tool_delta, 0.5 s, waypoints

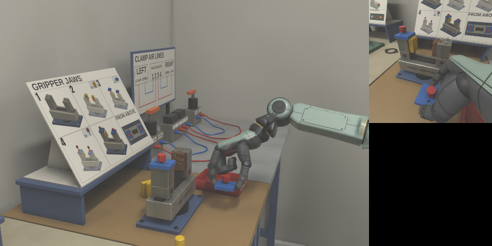R 119 414 962, -18 83 -52, -95 0 33, 31, tips 19 22 148, 19 89 150, 8 54 76, -13 52 67. Base. Camera 498, 0 25 97, 100 -1 0

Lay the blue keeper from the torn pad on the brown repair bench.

R466500552499500500484t501514497i502484497m500500500r500499500 B500500500
